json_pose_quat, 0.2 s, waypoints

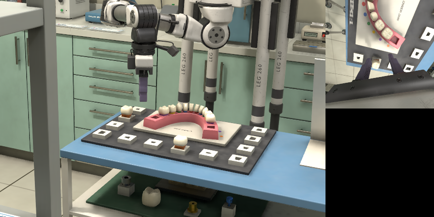R 736 2 95, 0 0 -100, 84 54 0, 48. Camera 2031 738 554, -84 -44 -32, -47 88 3
{"arm": {"position": [0.736, 0.002, 0.095], "rotation": [0.002, -0.482, -0.876, -0.001], "gripper": 0.048}}

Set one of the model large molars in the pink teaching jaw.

{"arm": {"position": [0.738, -0.033, 0.085], "rotation": [0.001, -0.618, -0.786, -0.001]}}
